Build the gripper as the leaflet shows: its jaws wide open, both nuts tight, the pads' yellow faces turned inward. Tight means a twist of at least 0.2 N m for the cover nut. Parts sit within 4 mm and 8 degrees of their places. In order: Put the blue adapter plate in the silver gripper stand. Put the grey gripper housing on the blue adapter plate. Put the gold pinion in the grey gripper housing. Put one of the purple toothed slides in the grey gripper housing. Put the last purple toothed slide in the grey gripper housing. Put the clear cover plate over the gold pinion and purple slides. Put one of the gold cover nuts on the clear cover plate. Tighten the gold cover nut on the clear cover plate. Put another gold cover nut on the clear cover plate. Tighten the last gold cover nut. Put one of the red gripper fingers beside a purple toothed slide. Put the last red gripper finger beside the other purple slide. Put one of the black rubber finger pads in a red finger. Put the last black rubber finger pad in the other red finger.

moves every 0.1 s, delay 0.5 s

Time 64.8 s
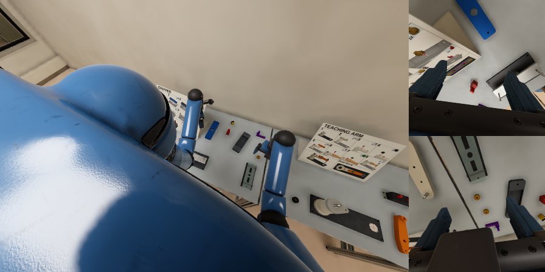C559 R580680322503600509415497553094e557642243 L489680385506599510527508404094e473649305 E545559

hold
B500502503
B501506511
B502511523
B503517534
B504523543
B505528552
B505532561
B505535567
B505537572
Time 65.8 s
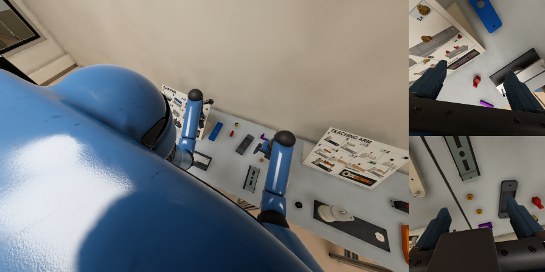C558 R580680323502600509415497553094e556642243 L489679385505599510527508404094e473649306 E545559

B505539575
B505540577
B505539576
B505538574
B505536570
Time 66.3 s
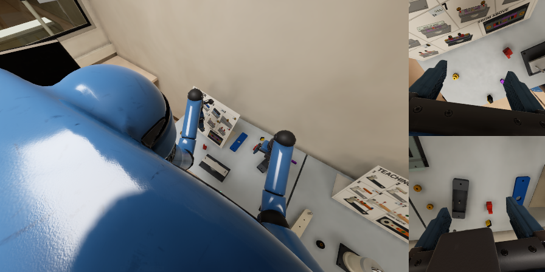C559 R580680322502600509415497553094e558642239 L489680385505599509527508404094e476649304 E545559

R500499498 B505534566
B505530558
B504526550
B503521541
B503515531
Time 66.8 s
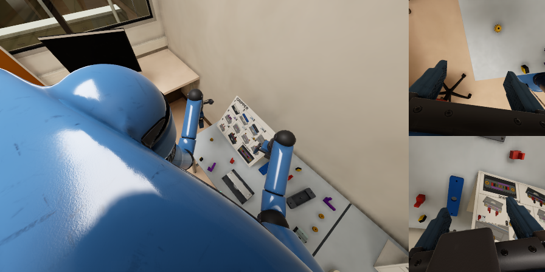C559 R580680322503600509415498553094e558642239 L489680385506599509527507404094e476649303 E545559

B502509519
B501504508
hold
hold
hold
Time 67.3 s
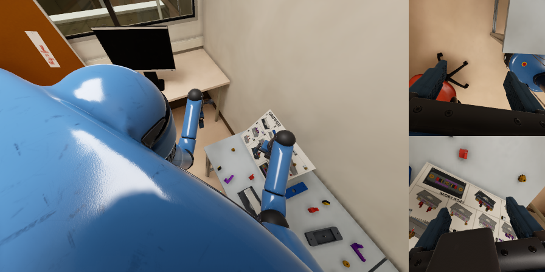C559 R580680322503600509415498553094e558642241 L490680385506599509527507404094e475649304 E545559

hold
hold
hold
hold
hold
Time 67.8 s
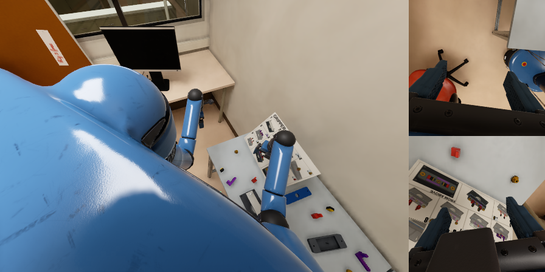C559 R580680322502600509415497553094e556642243 L489680385506599510527508404094e472649306 E545559

hold
R500504500e500505500 L500504500e500505500
R500512500e500513500 L500512500e500513500
R499519500e500519500 L499519500e500519500
R500522500e500521500 L500522500e500521500
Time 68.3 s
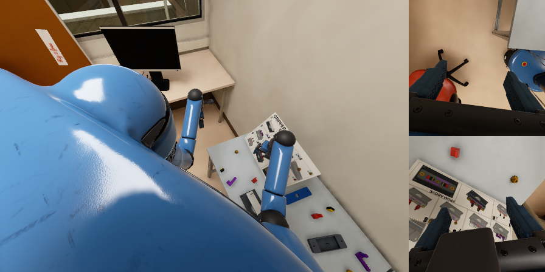C559 R580680322503600509415497553094e557642243 L489680385506599509527508404094e473649305 E545559

R500520500e500521500 L500520500e500521500
R500513500e500516501 L500513500e500516501
R500505500 L500505500
hold
hold
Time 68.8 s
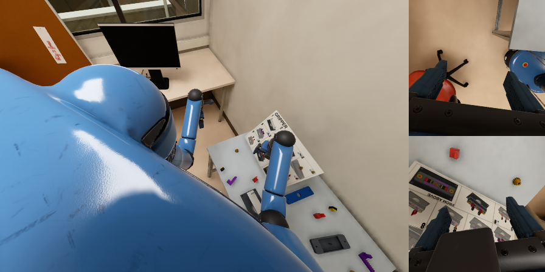C559 R580680322503600509415497553094e557642243 L489681385506599509527508404094e473649305 E545559

hold
hold
E497500
E482500
E454501
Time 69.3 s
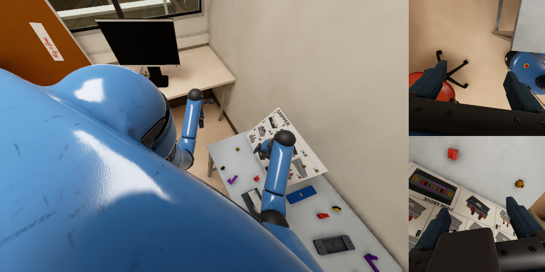C559 R580679322503600509415497553094e557642243 L489680385506599510527508404094e473649305 E545559

E420502
E390502
E370503
E362503
E367503
E384502
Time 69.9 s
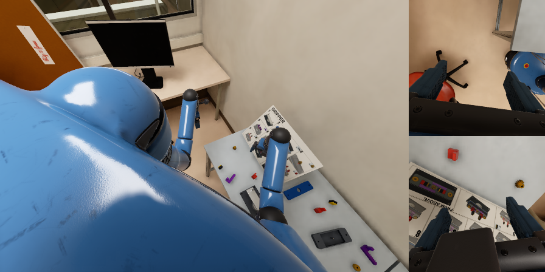C559 R573680328502600509411497546094e555642247 L478680384505599510534508406094e467649303 E541559

E413502
E448501
hold
hold
hold
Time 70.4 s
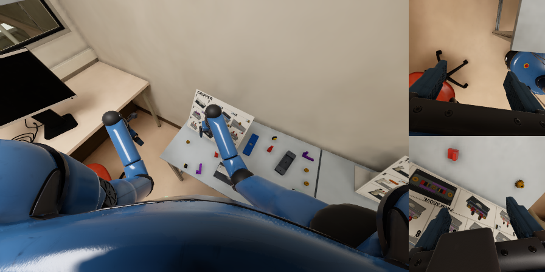C560 R496679355496600508402497481094e533642280 L387680339498599511585508448094e429648269 E502560

hold
hold
hold
R505499499500506501482
R509499497500513501500
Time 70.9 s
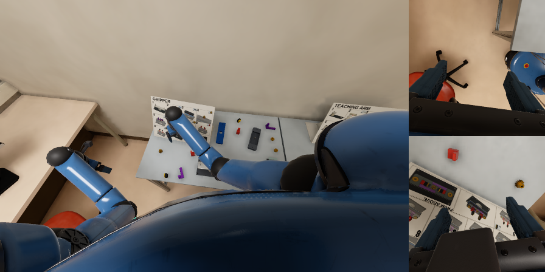C560 R459679348493600507412497452094e516642289 L359680300494599510597508476094e421648247 E484560

R513499496500519502500
R517500497499524503500
R522501497499528503500
R526502497499531503500
R528503497498532504500
R528503498498533504500
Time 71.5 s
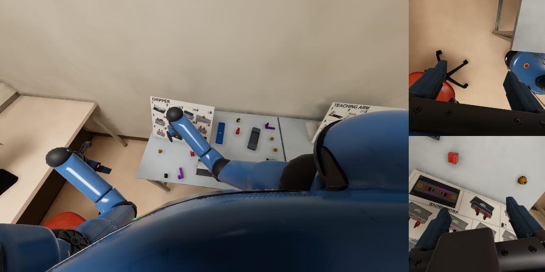C560 R462679347493599508405496468087e519644287 L359680300494599510597508476094e421648247 E484560

R529504499498533504500
R529505500497533504500
R529507501497533504500
R529507502497533504500
R529508502496533505500
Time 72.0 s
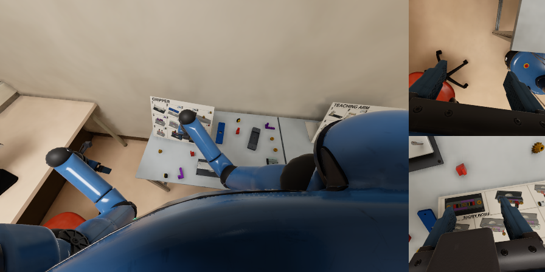C560 R474680346491599510403489521076e526647282 L359680300494599510597508476094e421648247 E484560

R529508503496533505500
R529509504496533504500
R529509505495533503500
R528509506495533503500
R527510507495533503500
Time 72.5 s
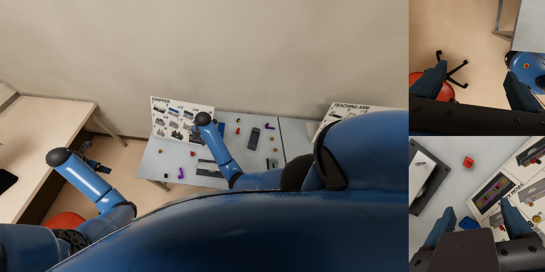C560 R491683347489599511436485575076e535650276 L359680300494599510597508476094e421648247 E484560

R527511507495533503500
R527511508495533503500
R527512510495533503500
R526512511495533502500
R525512512494533502500
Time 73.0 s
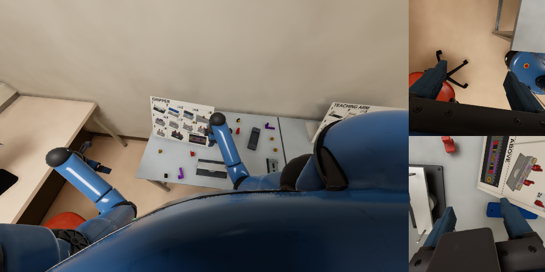C560 R507688349487599509496490599076e540651272 L359680300494599510597508476094e421648247 E484560

R524512514494532502500
R522513517494532501500
R521513518494533500500
R518513521494533499500
R515513524494533498500
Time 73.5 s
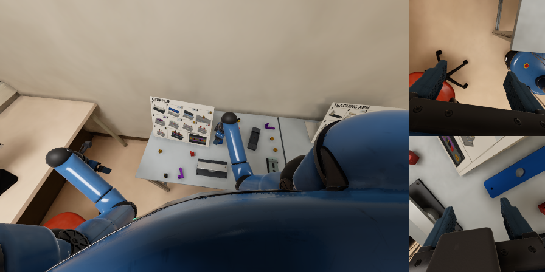C560 R521695355487599507557502582076e543651273 L359680300494599510597508476094e420648247 E484560

R508512529495532497500
R501511532496530496500
R492507531497524495500
R485504527499517494500
R484503519500510495500
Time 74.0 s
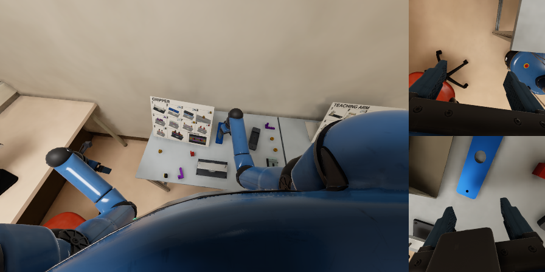C560 R533703365489599503594510532076e544649282 L359680300494599510597508476094e420648247 E484560

R488503511500506497500
R494502504
hold
hold
hold
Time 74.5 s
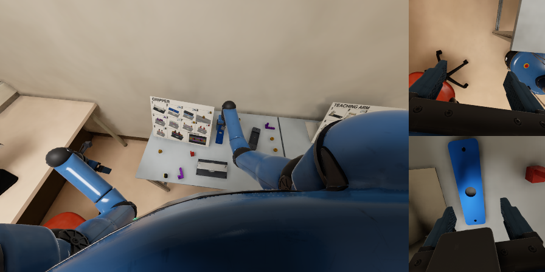C560 R530708381498600500599502486076e541642301 L359680300494599509597508476094e421648246 E484560

R500507500
R500515500
R501519499
R501520499501501501500
R501521500
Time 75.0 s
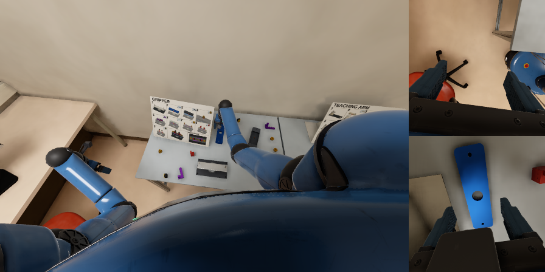C560 R527708383500600500598500483076e539639305 L359680300494599510597508476094e420648247 E484560

R500519500
R500514500
R500510499
R500505500
hold
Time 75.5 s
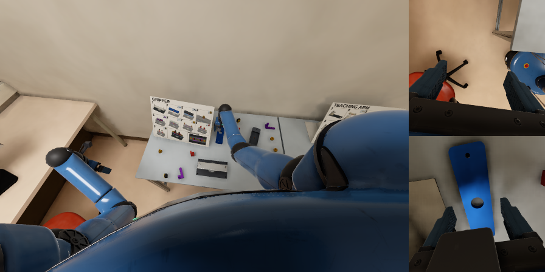C560 R528718383499600500598501482076e539639306 L359680300494599510597508476094e421648247 E484560

hold
R500500500500500500460
R500500500500500500460
R500499500500500500460
hold
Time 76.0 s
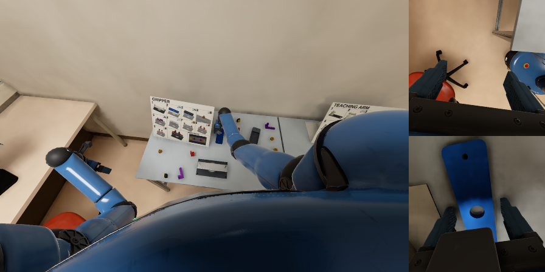C560 R528724383499600500598501482076e539637308 L359680300494599510597508476094e421648247 E484560

R500500499500500500460
R500500499500500500460
R500500500500500500490
R500500500500500500490
R500500500500500500490
hold
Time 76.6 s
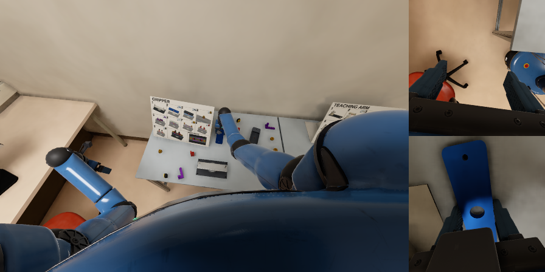C560 R528724383499600500598501482051e539637308 L359680300494599510597508476094e421648247 E484560

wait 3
R500490500
R501480499500499500500
R504474493500495500500
R508475483500489500500
R513479470501481500500
R515484459501473500500
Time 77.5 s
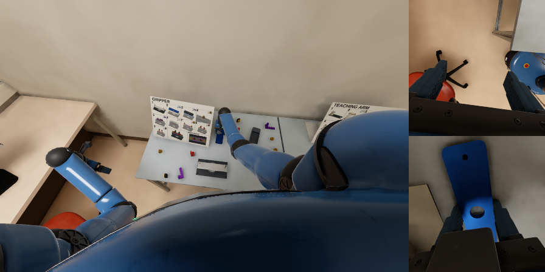C560 R528723383499600500598501482051e539637308 L359680300494599510597508476094e421648247 E484560

R510487453501469499500
R503488453501467498500
R495487456501465498500
R488485459500465498500
R482484463500465498500
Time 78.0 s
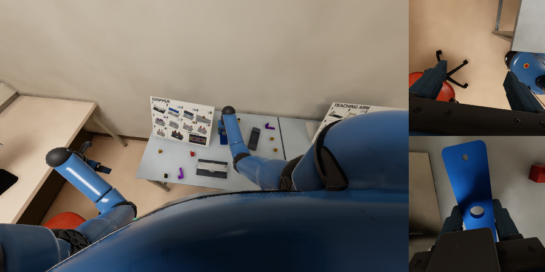C560 R532711373499600501600501505051e541644295 L359680300494599509597508476094e421648246 E484560

R477483466499465499500
R474483469498466499500
R472484472498467500500
R473488478498471500500
R476492483498476500500
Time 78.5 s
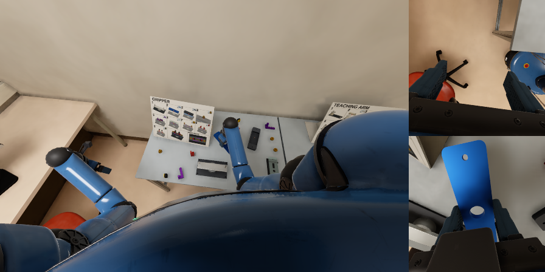C560 R530703349501600504576497564051e544652270 L359680300494599510597508476094e421648247 E484560

R482497489499483501500
R488502493499489501500
R494502496
hold
hold
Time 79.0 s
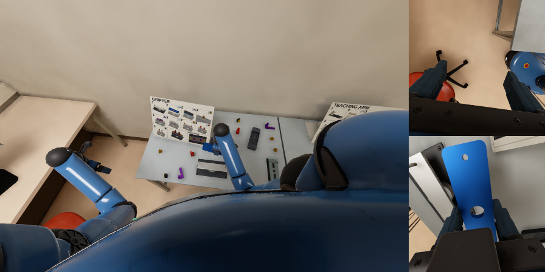C560 R516696334501600501526498596051e545653260 L359680300494599510597508476094e421648247 E484560

R500499500500499500500
hold
hold
R499499492
R498500483
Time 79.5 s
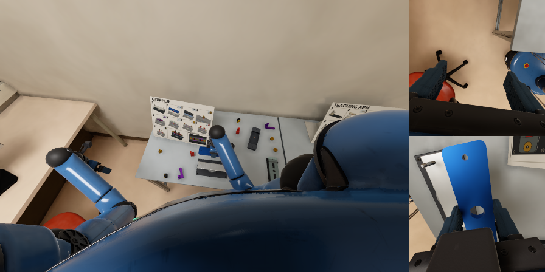C560 R512696331500600500513500599051e545653259 L359680300494599510597508476094e420648247 E484560

R498502476
R498503473
R498504475
R498505478
R498504484
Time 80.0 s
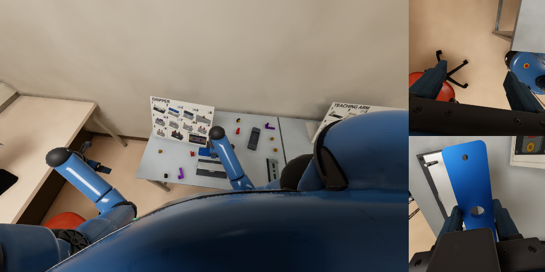C560 R511696328500600500512500599051e546653258 L359680300494599509597508476094e421648246 E484560

R499503489
hold
R500500498
hold
hold
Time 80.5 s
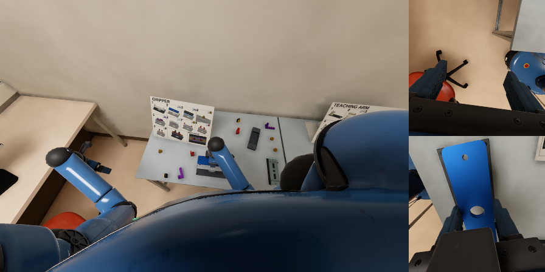C560 R510699315500600500512500599051e552652248 L359680300494599510597508476094e421648247 E484560

hold
R500500500
R499501500
R499502500
R500504500
R500505500
R500504500
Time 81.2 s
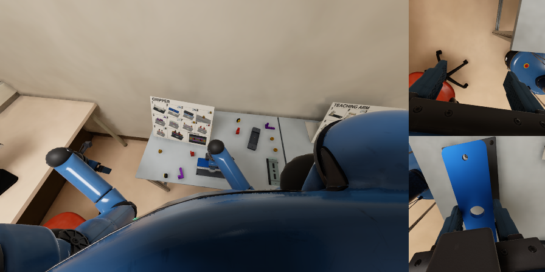C560 R510699313500600500512500599051e553652247 L359680300494599510597508476094e421648247 E484560

R500504500
R500504500
R500505500
R500505500
R500504500
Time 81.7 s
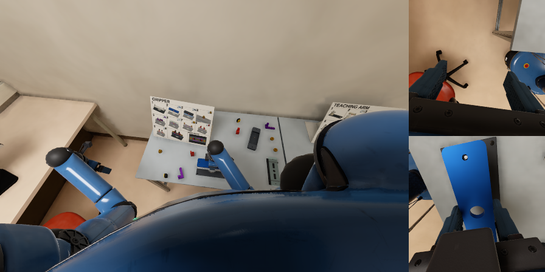C560 R510702314500600500512500599051e553652247 L359680300494599510597508476094e421648247 E484560

R500498500
hold
hold
hold
hold
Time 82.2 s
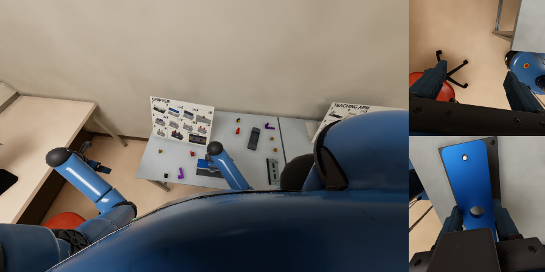C560 R510704314501600500512500599051e553652247 L359680300494599510597508476094e421648247 E484560

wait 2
R500499499
R500500499
R500502499
R500504500
R500504500
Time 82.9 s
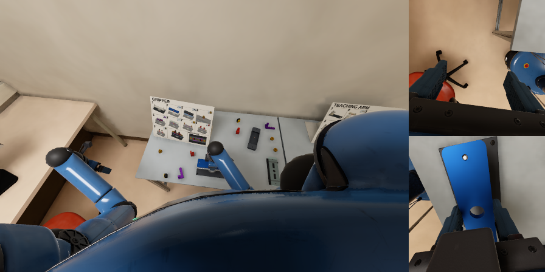C560 R510704314500600500512500599051e553652247 L359680300494599510597508476094e421648247 E484560

R500504499
R500504499
R500504500
R500504500
R500504500
R500504499
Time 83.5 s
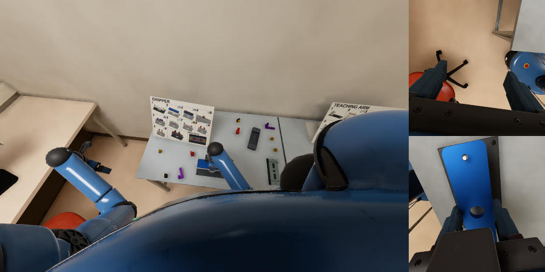C560 R510706314500600500512500599051e553652246 L359680300494599510597508476094e421648247 E484560

R500504500
R500505500
R500504500
R500504499
R500504499
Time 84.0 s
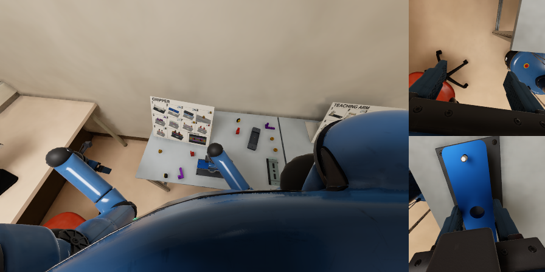C560 R510709314500600500512500599051e553652246 L359680300494599510597508476094e421648247 E484560

R500504500
R500503500
R500499500500500500500
hold
hold
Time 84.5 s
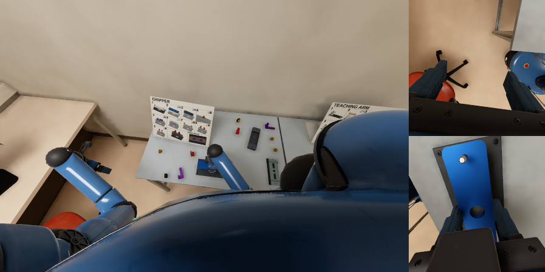C560 R510712314500600500512500599051e553652246 L359680300494599510597508476094e421648247 E484560

hold
hold
hold
R500499500500500499514
R500500499500500499510
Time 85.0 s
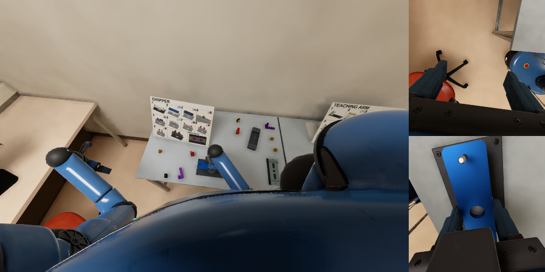C560 R510713314499600500512500599051e553652246 L359680300494599510597508476094e421648247 E484560

hold
hold
hold
hold
R500499500
hold
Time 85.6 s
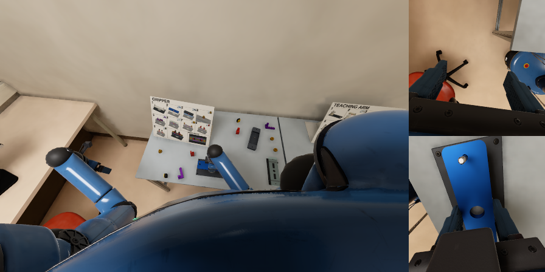C560 R510712313499600500512500599056e553652246 L359680300494599510597508476094e420648247 E484560

hold
R500499500
R500491500
R500482500500500500523
R501476500500501500500
R504474502500503500500
R514474508502512499500
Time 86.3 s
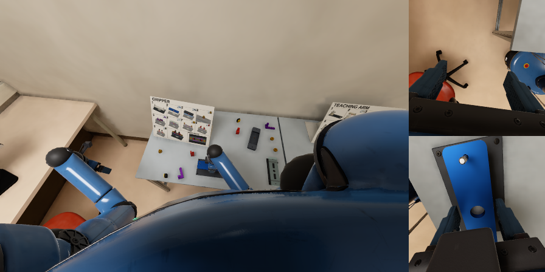C560 R510712313500600500512500599061e553652246 L359680300494599510597508476094e421648247 E484560

R525476515504521499500
R534482520505527499500
R540488523507530499500
R542493525508531499500
R543496526508531500500
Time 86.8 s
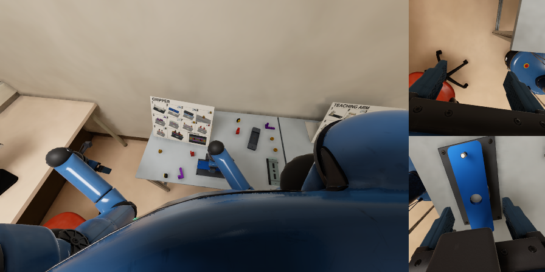C560 R511701314500600501516499599084e553652246 L359680300494599510597508476094e421648247 E484560

R544499527509531501500
R545501527510532501500
R545502527510531502500
R545503528510529503500
R545504528510528503500
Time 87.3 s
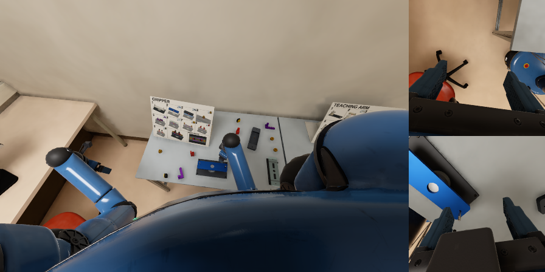C560 R531693326504599512565489575084e550651244 L359680300494599510597508476094e420648247 E484560

R545505528510527504500
R544507529511526504500
R543510529511524505500
R540513528510522505500
R537515526508520504500
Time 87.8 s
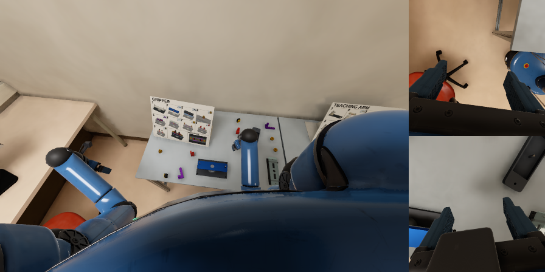C560 R556694341509596525596484525084e545652247 L359680300494599510597508476094e421648247 E484560

R529517523507515504500
R521517519505511503500
R513516513503506502500
R506513509502502500500
R503507504501501500500
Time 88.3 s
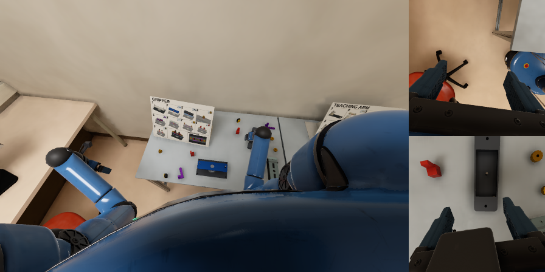C560 R579700357514592537597494477084e546653258 L359680300494599510597508476094e421648247 E484560

R501502501
hold
hold
R500507503
R501514506
